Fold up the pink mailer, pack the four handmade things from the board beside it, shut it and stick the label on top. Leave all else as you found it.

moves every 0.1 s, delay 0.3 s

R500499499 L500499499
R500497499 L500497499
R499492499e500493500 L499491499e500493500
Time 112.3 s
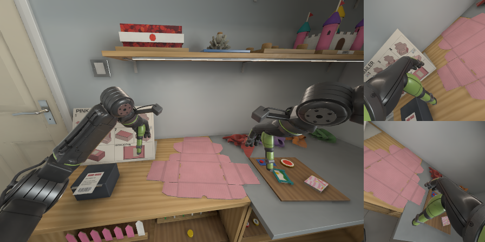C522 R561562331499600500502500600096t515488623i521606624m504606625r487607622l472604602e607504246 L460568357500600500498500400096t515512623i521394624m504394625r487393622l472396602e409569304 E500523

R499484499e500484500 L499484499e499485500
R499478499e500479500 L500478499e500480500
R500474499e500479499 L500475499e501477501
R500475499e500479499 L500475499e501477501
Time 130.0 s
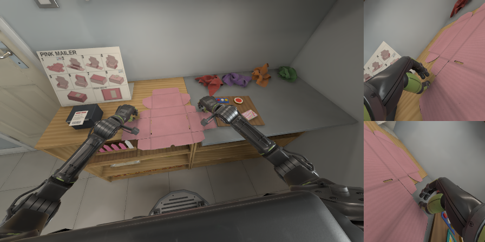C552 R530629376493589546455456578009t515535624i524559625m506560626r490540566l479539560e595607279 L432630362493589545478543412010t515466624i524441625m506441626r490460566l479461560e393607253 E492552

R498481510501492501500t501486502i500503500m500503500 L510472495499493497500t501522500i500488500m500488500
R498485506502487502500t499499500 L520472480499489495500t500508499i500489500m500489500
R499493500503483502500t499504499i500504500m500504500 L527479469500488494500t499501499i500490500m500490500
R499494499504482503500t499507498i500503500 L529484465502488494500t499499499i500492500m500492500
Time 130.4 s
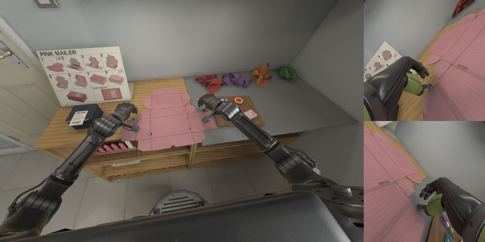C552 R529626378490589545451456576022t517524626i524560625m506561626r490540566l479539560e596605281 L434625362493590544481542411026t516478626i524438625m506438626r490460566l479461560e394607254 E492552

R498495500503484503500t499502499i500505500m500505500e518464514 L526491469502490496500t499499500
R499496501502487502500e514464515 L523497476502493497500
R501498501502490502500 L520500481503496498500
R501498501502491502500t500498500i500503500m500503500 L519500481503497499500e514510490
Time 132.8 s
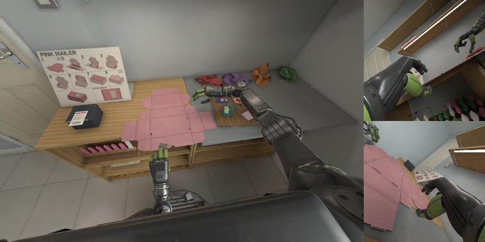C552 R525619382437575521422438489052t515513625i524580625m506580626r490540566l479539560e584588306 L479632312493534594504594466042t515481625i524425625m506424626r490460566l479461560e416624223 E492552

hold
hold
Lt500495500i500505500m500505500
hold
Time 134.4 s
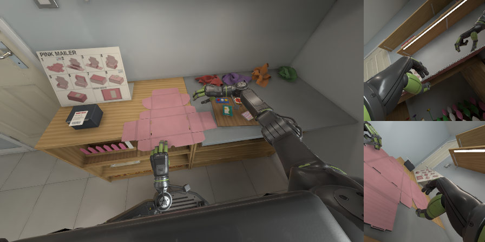C552 R525619382437575521422438489052t515513625i524580625m506580626r490540566l479539560e584588306 L478634318492531595504595469017t515470624i524437626m506438625r490460566l479461559e417625228 E492552

Lt499501501i500502501m500503501r500500501l500500501
Lt499508502m500502501
Li500504500m500504500
Li500505500m500505500
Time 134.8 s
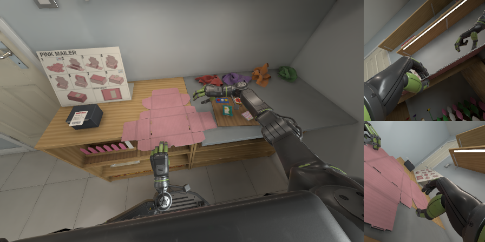C552 R525619382437575521422438489052t515513625i524580625m506580626r490540566l479539560e584588306 L478634318492531595504595469007t516463623i523441625m506442624r490460565l479461559e417625228 E492552

Li500505500m500504500
Li500505500m500499500
Lt501495499i500501499m500502499
Lt502485496i499505497m499506497r500500497l501500498
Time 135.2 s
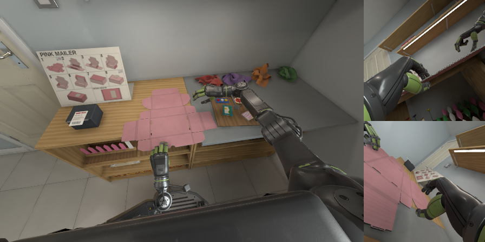C552 R525619382437575521422438489052t515513625i524580625m506580626r490540566l479539560e584588306 L478634318492531595504595469009t515469624i524445625m506446625r490460566l478461560e417625228 E492552

L499500500t503477492i497509495m499511494l501500497
L498501499t502479491i497510495m499511494r500500497
Lt502480492i498510496m499511494r500500497l501500497
Lr500500497
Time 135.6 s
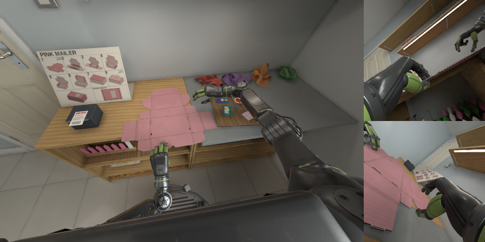C552 R525619382437575521422438489052t515513625i524580625m506580626r490540566l479539560e584588306 L478634318492531595504595469000t516463623i524448624m506447625r490460565l479461559e417625228 E492552

Lr500500497l500500498
Lr500500497l500500498
L499499500499500500500
L499487500497500500500r500499497l500499498
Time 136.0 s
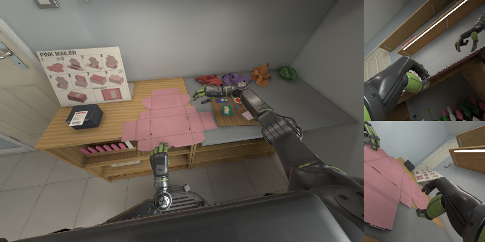C552 R525619382437575521422438489052t515513625i524580625m506580626r490540566l479539560e584588306 L478634318492530595504595470000t515462623i524448624m506448624r490460561l479461555e417625228 E492552

L499472500494500499500
L499463500493500499500
L499461499493500499500m499510495r499499499l500499499
L499462499494500499500e501500498
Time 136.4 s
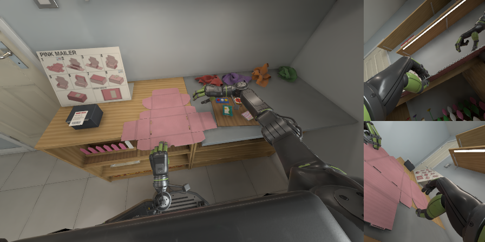C552 R525619382437575521422438489052t515513625i524580625m506580626r490540566l479539560e584588306 L478630318492533594504594467000t515462623i524449624m506448624r490460558l479460553e417625227 E492552

L500465500494500499500e504502502
L500478500r500498499l500499499
L500491499
hold
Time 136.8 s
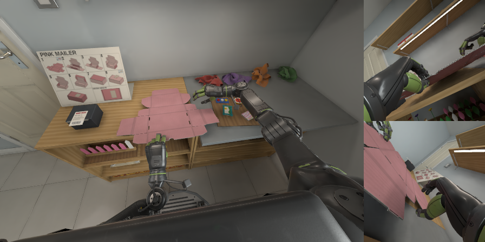C552 R525619382437575521422438489052t515513625i524580625m506580626r490540566l479539560e584588306 L478613319493545589506589456000t515462623i524449624m506449624r490459557l478459552e417625225 E492552

hold
R490508493 L499500499500500499500
R481517489t500501500i500499500m500499500
R479514490
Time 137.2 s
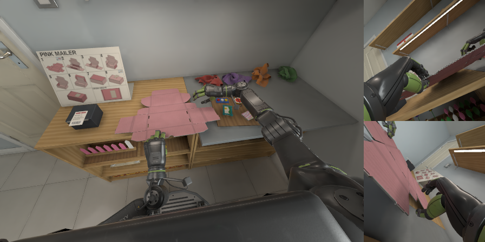C552 R525619382437575521422438489052t515513625i524580625m506580626r490540566l479539560e584588306 L478611319493545589506589455000t515462623i524449624m506449624r490457556l478458551e417625225 E492552

R480505494t500502500
R482502495t501506499i500498500m500497499r500500499l500500499
R484501496t500505500i500495500m500495500r500500499l501500500
Rt500505500i500495500m500495500r500501500
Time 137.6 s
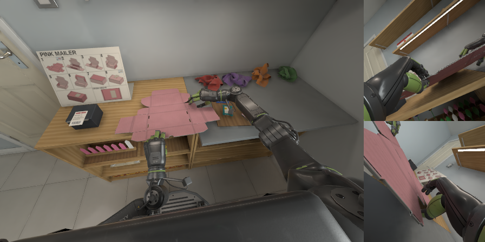C552 R518624379437575521422438489050t515514625i524579625m506579626r490540566l479539560e583592304 L478611319493545589506589455000t515462623i524449624m506449624r490457556l478458551e417625225 E492552

R499498499t500509500i500490500m500490500r500500501
R502496499t500503500i500498500m500498500r500500501
R502495499t501510498i499495499m500495498r500500497l500500498
R502494499t501518495i499491498m500492497
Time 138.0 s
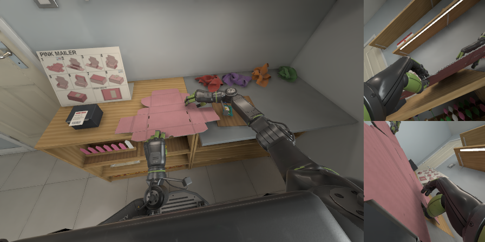C552 R513625378437575521422438489039t515520624i524574625m506574625r490541566l479539559e581594304 L478611319493545589506589455000t515462623i524449624m506449624r490457556l478458551e417625225 E492552

R501492500t501519495i499490498m500490497r500500497l500500497
R498490500t501517495i499491498m500492498r500500497l501500497
R496489500t501510497i499492498m500495499r500500497
R495488501t501509497i499489497m500494499r500500497l501501498
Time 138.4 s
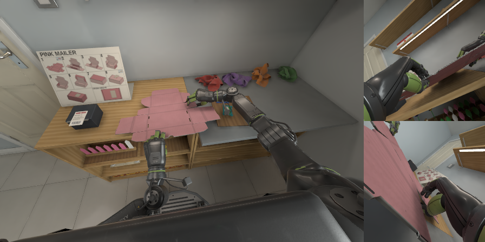C552 R514623378437575521422438489015t516535622i523566624m506565623r490540564l479539558e582593303 L478611319493545589506589455000t515462623i524449624m506449624r490457556l478458551e417625225 E492552

R494488502t501509497i499489497m500495499r500500497l500500498 L500499499
R496492501t501510496m500495499l500500498
Rt501512496i499490498m500495499r500501497l500500498 Lt500480491m500508495
Rt501513495l500501498
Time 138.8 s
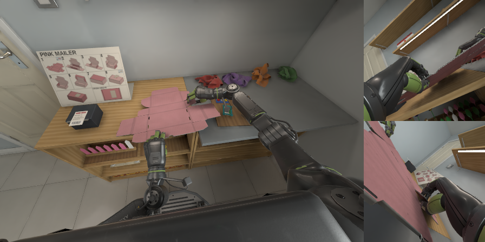C552 R512619379437575521422438489002t516541620i522561624m506557622r490540560l479540555e582592304 L478611319493545589506589455000t516462623i524449624m506449624r490457556l478458551e417625225 E492552

Rt500514495i499490497m499494498
Rt500514495i499489496m499493497r499501499l500501499
Rm499492497l500501499
Ri499488496r499501499
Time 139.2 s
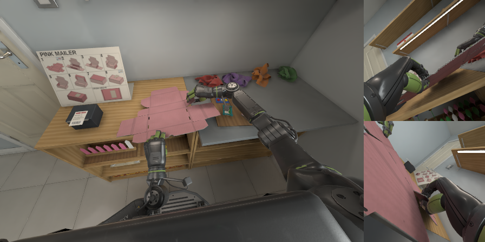C552 R512618379437575521422438489000t516542621i523559625m506556623r490541557l479540552e582592305 L478611319493545589506589455000t516462623i524448625m507449624r490457556l478458551e417625225 E492552

Rt501515494m500492496r500502499
R499499499501499499500m500492496 L499499499498500500500
R496502499501499496500 L497502501491500499500
R493504499501500495500 L495504503485500498500
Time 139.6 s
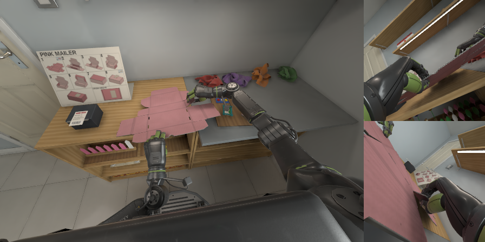C552 R512618379437575521422438489000t516542622i523558625m506555623r490542556l478541551e582592305 L478611319493545589506589455000t516462623i524448625m507449624r490457556l478458551e417625225 E492552

R492504500501500495500e500495503 L494505503482500497500
R492504500501500494500 L495505503482500497500
R492504500501500494500t500516493i498489496m499491496 L495505503482500497500
R492504499501500494500 L495505503482500497500
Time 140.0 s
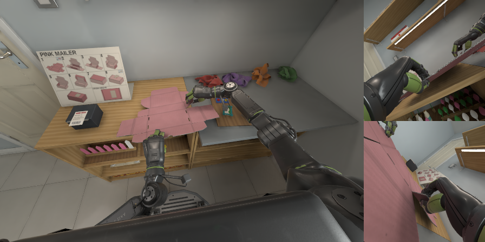C552 R510620380442578522419443488000t516542622i524557625m506554623r490543556l478541551e581590306 L476613320495562579509579439000t516463623i524449624m507449624r490457556l478458551e419626225 E492552

R492503499501500492500 L496505504482500497500
R494503498500499490500 L497506506481500497500e511502522
R494503498500499489500 L498507507481500497500m498508496e511501525
R494503498500499488500 L499506508481500497500e512500528
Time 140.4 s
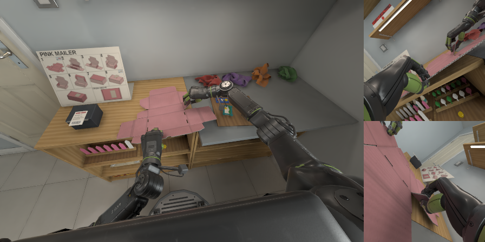C552 R507622380448583523414450487000t516542622i524556625m506554623r490543556l478541551e581589307 L475616321497578562511562423000t515464623i524449624m507448624r490457556l478458551e422627228 E492552

R493502498499499487500 L499504509481500497500e508498536
R493500499498499485500t502518493i498492497m500491495 L498501511482500497500e505494540
R493499499497499484500 L498500512482500497500e507493539
R493499499497499485500t502519492m499490495 L498499513481500497500e506490540
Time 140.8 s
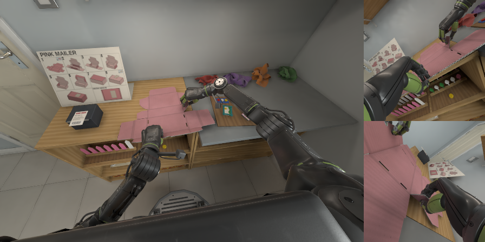C552 R505625379463590522407465486000t515541622i523555624m506554623r490543556l478541551e579586310 L474620323501592539514538409000t514464623i523450624m505449624r490457556l478458551e427627238 E492552

R494499498496499486500 L498499515481500497500e503486541
R494498498495499488500 L498498517482500497500e500483540
R494498499496499490500 L498499518482500497500t503477491i498507497e499482537
R496499498497500492500 L497501520482500497500e498480535
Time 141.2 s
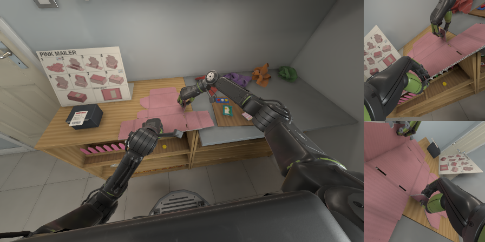C552 R503625379487598516402489486000t515541623i523554624m505553623r490543556l478541551e572577316 L474621329505599509514508401000t514464623i523450624m505449623r490457556l478458551e430622260 E492552

R498499497498500496500 L497503523482499497500e497478533
Rt504520492m501489494 L497506524483499497500e497478530
L497511522483499497500e497479525
L497513517485499497500e496483519
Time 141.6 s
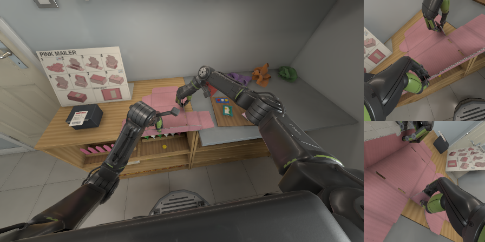C552 R502625379498599512401500486000t514541623i523554624m505554623r490543556l478541551e568573318 L473621335508599485514484402000t514463623i523451624m505449623r490457556l478458551e430616271 E492552

L498509506e494492507
L499503496503499501500e489500497
R498499497 L501495487511500502500t504480492i497509496e481504490
L502492481516500503500e478506486
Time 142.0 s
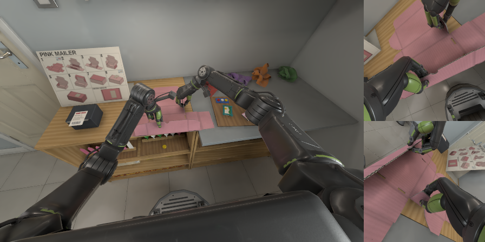C552 R502625379498599512401500486000t515541623i523554624m508553623r490543556l478541551e567573318 L472623342512592463513461409000t514462623i523450624m505449624r490457556l478458551e429606283 E492552

L502492479518499503500e481508482
L503493479519499502500e484510480
Rt504520491m497488493 L503495480518500502500
L503498481517500503500
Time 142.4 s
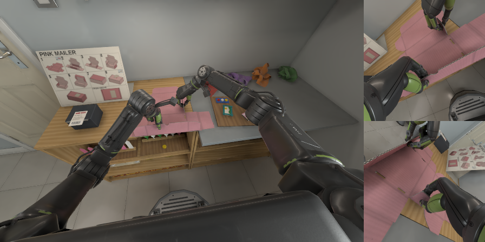C552 R502625379498599512401500485000t515541623i523554624m508554623r490543556l478541551e567573318 L472621337509597479514478403000t514462623i522449624m505448624r490457556l478458551e422606281 E492552

L503500481518500503500
Ri499494498 L503501483515500502500e494513476
L502500489508500501500
hold
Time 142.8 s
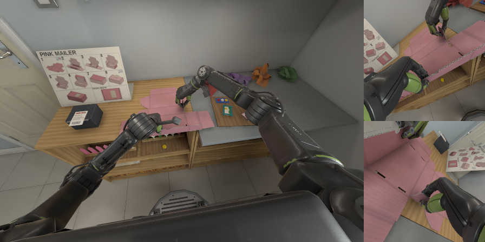C552 R502625379498599512401500485000t515541623i523554624m507553623r490543556l478541551e567573318 L473619330505600507515506401000t514462623i522449624m505449624r490457556l478458551e416611272 E492552

hold
L500500500500500500500t503481492i499509496m500507497
Lt501491497i500504498m500503499
R500500499500500499500 Lt500501500i500499500m500499500
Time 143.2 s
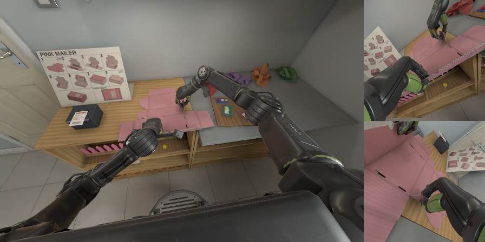C552 R502625379498599511401499485000t515541623i523554624m507553623r490543556l478541551e567573318 L474620327504598518515517403000t514462623i522449624m505449624r490457556l478458551e415614266 E492552

Lt500502500i500497500m500497500
Lt500504500i499496500m500495500
Lt500506500i500490500m500490500r500501502l500501501
Lt501506501i501491501m501492501r500500504l501502505
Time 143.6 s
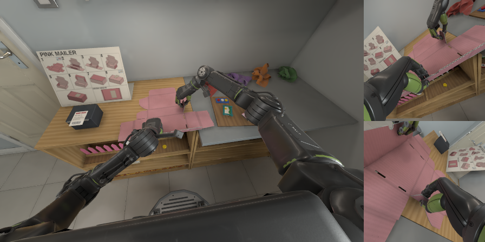C552 R502625379498599511401500485000t515541623i523554624m507553623r490543556l478541551e567573318 L474620327504598518515517403001t514464623i522448624m505448624r490457556l478458551e415614266 E492552

Lm501494501r500501504l500501503
Lt501503501i501495501m501495501r500502506l501502505
Lt500508500i501490500m500490500r500502505l501501504
Lm500491500r500500503
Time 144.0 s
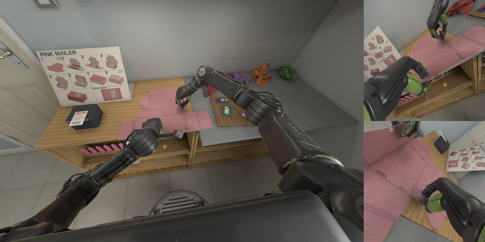C552 R502625379498599511401500485000t516541623i523554624m507553623r490543556l478541551e567573318 L474620327504598518515517403018t515471624i523438625m506438625r490458560l478460554e415614266 E492552

Rt504520491i499495498m498487492 Lr500500502l500500502
Lr500500502l500500502
hold
hold
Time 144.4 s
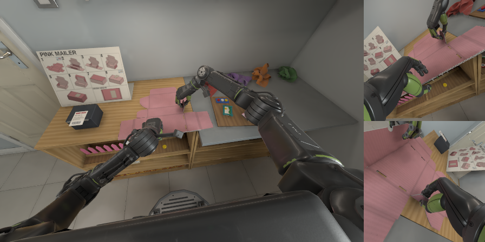C552 R502625379498599511401500485000t516541623i523554624m507553623r490543556l478541551e567573318 L474620327504598518515517403034t515477624i524429625m506429625r490459564l479461558e415614266 E492552

L499489497
L498476494t500503500i500497500m500497500
L499477498500506501500
L501489505500513503500
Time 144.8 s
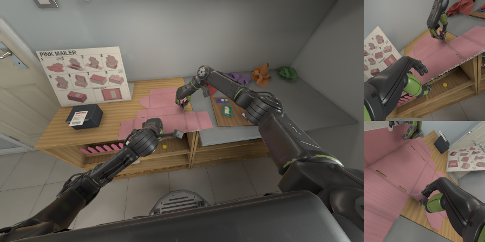C552 R502625379498599511401500485000t517541623i523554624m508553622r490543556l478541551e567573318 L474620327504598518515517403036t515478624i524428625m506428625r490459566l479461560e415614266 E492552

L501497509500517504500t501505500i500496500m500496500
L502498510499518504500t501503500i500498500m500498500
Ri500496498m496486491 L502498509499518504500t500506500i500494500m500494500
L502499509499518504500t500502500i500498500m500498500
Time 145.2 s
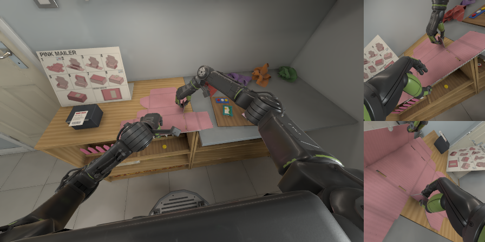C552 R502625379498599511401500485000t517541623i523554624m508553622r490543556l478541551e567573318 L474613328503598517501517402042t514481624i524425625m506425625r490459566l479461560e414612270 E492552

L502499509500518503500t500507500i500493500m500493500
L502498509500518503500t500502500i500498500m500498500
L502498509500518503500t500507500i500493500m500493500
L502498510499518504500t500502500i500499500m500499500
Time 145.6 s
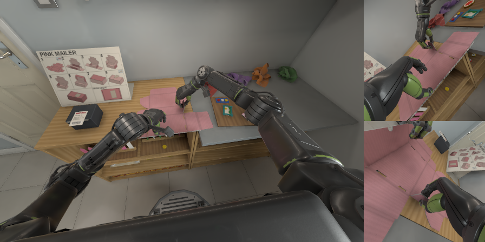C552 R502625379498599511401500485000t517541623i524554624m508553622r490543556l478541551e567573318 L475612332502599515474515405052t515486624i524420625m506420625r490459566l479461560e408607272 E492552

Rt504521490i499497499 L502498510499518504500t500508500i500493500m500493500
L502498509500518503500t500502500i500499500m500499500
L502498509500517503500t500508500i500492500m500492500
L502498509499517504500t500502500i500498500m500498500
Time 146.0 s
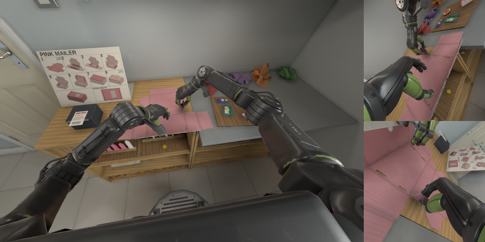C552 R502625379498599511401500485000t517541623i524554624m508553622r490543556l478541551e567573318 L476612337500599514447511416062t515492624i524415625m506414625r490459566l479461560e404602275 E492552

L503500509499518504500t500507500i500492500m500492500
L503504509500518503500t500502500i500498500m500498500
L503509509500518503500t500506500i500494500m500494500
L504513509499518504500t500502500i500498500m500498500
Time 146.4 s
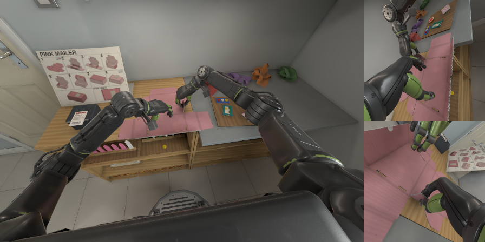C552 R502625379498599511401500485000t517541623i523554624m508553622r490543556l478541551e567573318 L476612341497599513426507433075t515498624i524408625m506408625r490459566l479461560e403597279 E492552

L504515510499518504500t500505500i500495500m500494500
L504515511500518503500m500496500
L502522508500513503500
L501532503
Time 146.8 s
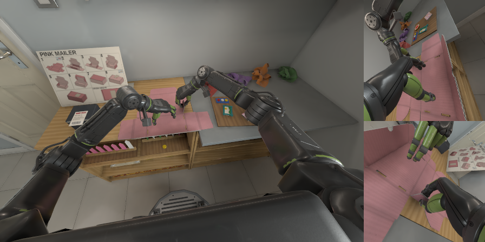C552 R502625379498599511401500485000t517541623i523554624m509553622r490543556l478541551e567573318 L478618346495599512409501459087t515504624i524402626m506402625r490459566l479461560e405593284 E492552

L500533500
L500525499
L500513499
L499512499
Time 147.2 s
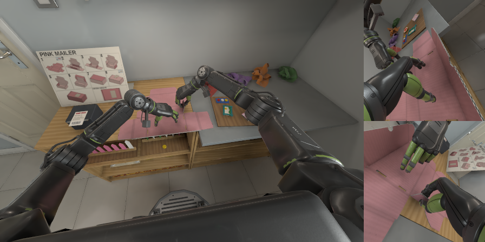C552 R502625379498599511401500485000t517541623i523554624m509553622r490543556l478541551e567573318 L479630348494599513405498470092t515507624i524399626m506399625r490459566l479461560e408596283 E492552

Ri500498500
Lt501500500
Rt504522490i500497499
R500497496502501500500t505528485i498493497m496482488 Li499499500
